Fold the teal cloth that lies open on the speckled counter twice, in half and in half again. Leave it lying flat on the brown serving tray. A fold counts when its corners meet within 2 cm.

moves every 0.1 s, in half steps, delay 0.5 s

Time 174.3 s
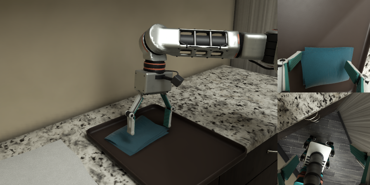C523 R649556418500600500592500538144e729487391 L502606427489598486417483447126e593548425

L495500519503544502500e506484499
L495500519503544502500e506484499
L497500520505544504500e506484499
L498500519505544504500e506488499
L501500518503544502500e506488499
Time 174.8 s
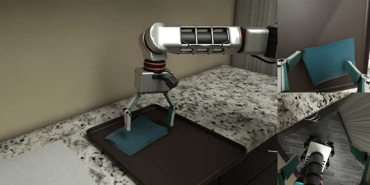C523 R649556418500600500592500538144e729487391 L502605430488599496404487474129e594544425

L501500518502544501500e502482501
L502502520502544501500
L505502519503544500497
L508502519503544500497
L509502517502544497500
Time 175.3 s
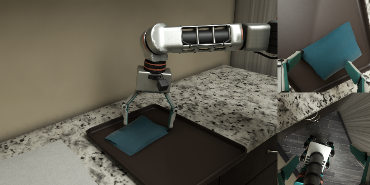C523 R649556418500600500592500538144e729486391 L501605434486599503401485507129e595541425

L511502519502546497500
L511502519502546497500
L511502519503544500500
L509502517503542500497
L507502513503528500497
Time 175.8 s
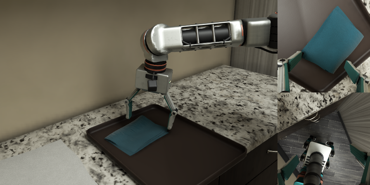C523 R650555418500600500592500538144e729487391 L503606438488599509409485539126e595536425

hold
hold
hold
L500500500500500500500
hold
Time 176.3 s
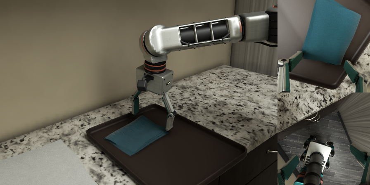C523 R650555418500600500592500538144e729487391 L505606442493599514426485565123e593532426

L500508500
L500514500498500499500
L500520500498500496500
L497520500497500495508
L496520502495500493500
L495518503493502492515
L495516506492502491500e471494505
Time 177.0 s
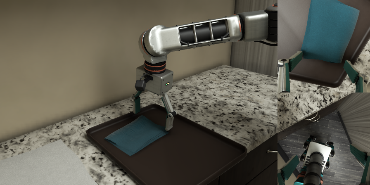C523 R649555418500600500592500538144e729487391 L505607442493599514427485566123e593533426

L492516507492500491500
L495510506493500492500
L496510502494500495500
L499506502495500496500
L499506502497500498500
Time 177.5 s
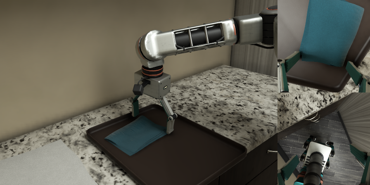C523 R650555418500600500592500538144e729487391 L504611442498599511426491567138e588534427

hold
hold
hold
L500500500502500501494
L500500500502500501488
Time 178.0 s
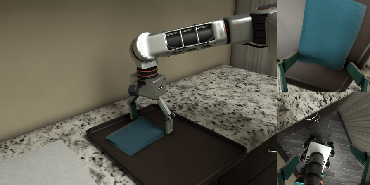C523 R650556418500600500592500538144e729486391 L503613443503600505426499567138e584533427

L500498500
L499500502502502501490
L499500502
L500500500503500500490
L502498501503500500490
hold
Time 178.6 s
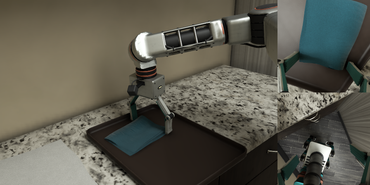C523 R650555418500600500592500538144e729486391 L504612443504600504426500567126e583533427

hold
hold
L502502501502500501507
L500504500503500502513
hold
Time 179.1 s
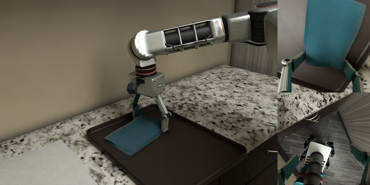C523 R649555418500600500592500538144e729486391 L503611443504600505426500567111e583532427

L500506500502500501511
L502506501
hold
L499504502
hold
hold
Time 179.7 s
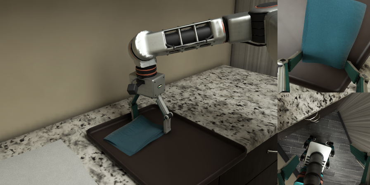C523 R649556418500600500592500538144e729486391 L503612443503600506426498567129e584532427

hold
L500498500498500499500
L500494500497500498505
L503494500497500498500
L505498497497500498510
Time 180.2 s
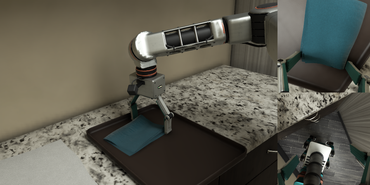C523 R650555418500600500592500538144e729486391 L503612443503600505426499567131e583533427

L508502493500500500500
L508506493
L505508497503500502500
L501506498505500504500
L500504500
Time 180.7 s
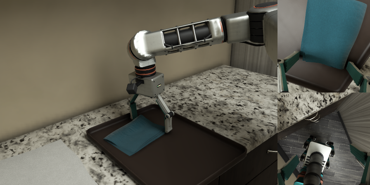C523 R649555418500600500592500538144e729486391 L504612443505600503426501567141e583532427

hold
hold
hold
L499498502500500500494
L496498502502500501489
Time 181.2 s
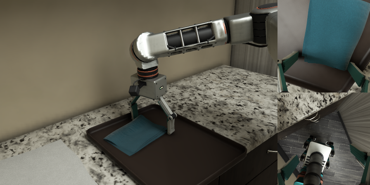C523 R649555418500600500592500538144e729486391 L505613442503600506426499567140e585533427

L493496505
L493496505502500501493
L493498505
L495498503500500500496
L495494503497500498497
L496492505494500495497
L496488505493500492500
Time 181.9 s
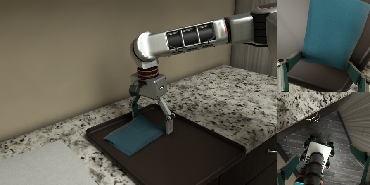C523 R650555418500600500592500538144e729486391 L504612443503600506426498567126e584533427

L496486505492502491493
L496486502492502491500
L495486503492500491496
L495488503492500491500
L495488503493500492500
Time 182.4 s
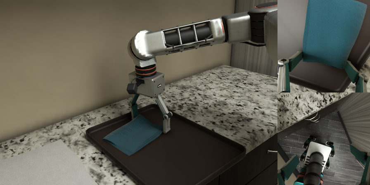C523 R649556418500600500592500538144e729486391 L503611443505600504426501567123e582531427

L498492503
hold
hold
hold
hold
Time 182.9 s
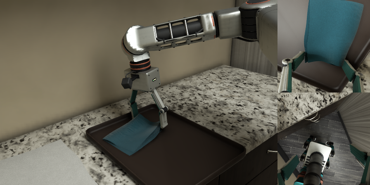C523 R649555418500600500592500538144e729486391 L502608444511599497427510567112e575528428

hold
L500506500505500507510
L500510500511500512515
L503508500518498519500
L502502497523498526512
L505494497524498527500
L505488494521500525487
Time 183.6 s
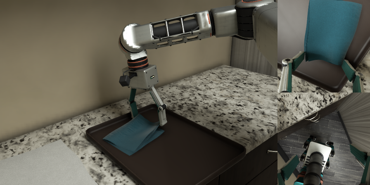C523 R649555418500600500592500538144e729486391 L502607445513599497427512567112e575528428

L509486492516500518500e556502491
Re501502498 L509488489512500514500
L506492492
hold
hold
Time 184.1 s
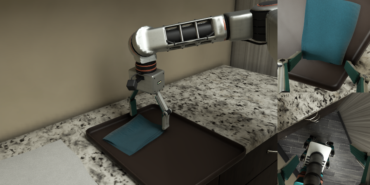C523 R650556418500600500592500538144e729486391 L503608444497599511426490567121e589532426

hold
L502500501
hold
hold
L501502498500500500494
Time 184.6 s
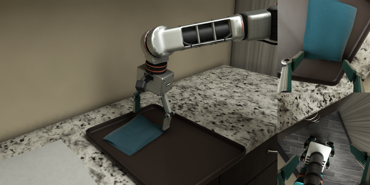C523 R649555418500600500592500538144e729486391 L504606443489598518427480566114e594531425

L504506498
L504512498
L501516498497500498510
L496518502495500493506
L493516505490500490513
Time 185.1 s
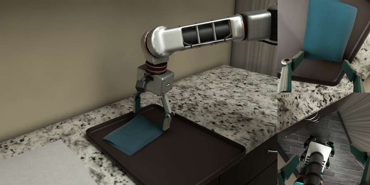C523 R649555418500600500592500538144e729487391 L504606443489598518427480566114e595531425

L492516507490500487500
L492514507489500488508
L496514505490500490500
L499512502492500491507
L504512498493500492500
